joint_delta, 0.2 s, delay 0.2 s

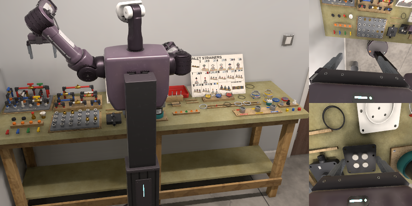R joints 84 4 -122 79 -56 0 -10, 447 -1 26, 0 0 -100, -6 -100 0, 95. L joints 17 146 -11 107 -84 55 95, 314 467 496, 0 0 -100, 0 -100 0, 110. Torso joints 858. Base. Camera -1292 133 1064, 86 -14 -49, -16 -99 0

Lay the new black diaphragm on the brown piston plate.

R595541553602431539545490 L503495499505503495506500 T503 B500500500
